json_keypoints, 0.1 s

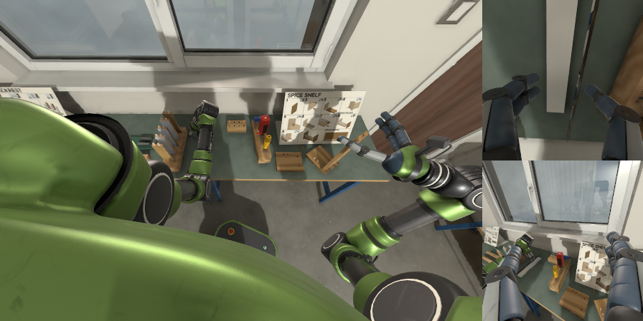R 472 -165 495, 62 78 -5, 79 -62 1, 126, tips 0 -75 145, 12 74 147, -12 74 147. L 501 441 75, 0 0 -100, -39 92 0, 70, tips 0 44 146, 12 -43 147, -12 -43 147. Base. Camera 93 26 831, 43 19 -88, 40 -92 0
{"right": {"points": [398.2, -259.0, 500.2, 415.1, -119.6, 494.1, 529.8, -210.1, 495.1], "thumb": [0.0, -74.8, 145.4], "index": [11.5, 73.6, 146.7], "middle": [-11.5, 74.3, 146.6]}, "left": {"points": [500.3, 440.7, 195.0, 483.0, 481.9, 74.9, 518.1, 399.5, 75.0], "thumb": [0.0, 43.9, 145.6], "index": [11.5, -42.9, 146.8], "middle": [-11.5, -42.6, 146.5]}, "base": [0.0, 0.0, 0.000]}

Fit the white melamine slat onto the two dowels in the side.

{"right": {"points": [398.2, -259.3, 500.2, 415.1, -119.9, 494.1, 529.8, -210.4, 495.2], "thumb": [0.0, -75.3, 145.5], "index": [11.5, 74.2, 146.8], "middle": [-11.5, 73.5, 146.4]}, "left": {"points": [493.5, 430.9, 167.9, 475.6, 472.5, 48.0, 511.4, 389.8, 47.9], "thumb": [0.0, 44.2, 145.6], "index": [11.5, -43.2, 146.8], "middle": [-11.5, -42.9, 146.5]}, "base": [0.0, 0.1, 0.000]}
